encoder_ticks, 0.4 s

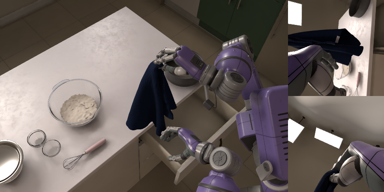R joints -3 129 87 118 -138 99 -104, 491 -250 1419, 80 -35 -50, 41 -29 86, 1, tips 15 37 125, 20 53 126, 4 52 126, -10 43 55. L joints 141 24 -66 120 -108 78 -170, 442 -68 1201, 68 5 -73, -17 98 -9, 51, tips 15 -14 124, 21 -80 125, 4 -80 125, -12 -80 122. Torso joints 374. Camera 510 310 2047, 3 -57 -82, -100 -5 0
2010,3511,3043,3394,473,3174,861,1,15,37,125,20,53,126,4,52,126,-10,43,55,3649,2324,1295,3417,821,2940,109,51,15,-14,124,21,-80,125,4,-80,125,-12,-80,122,374

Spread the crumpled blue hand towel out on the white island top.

2006,3510,3041,3396,471,3173,863,0,18,65,112,19,37,120,5,39,119,-10,44,55,3925,2383,1002,3445,922,2615,85,51,15,-14,124,21,-80,126,4,-80,125,-12,-80,122,376
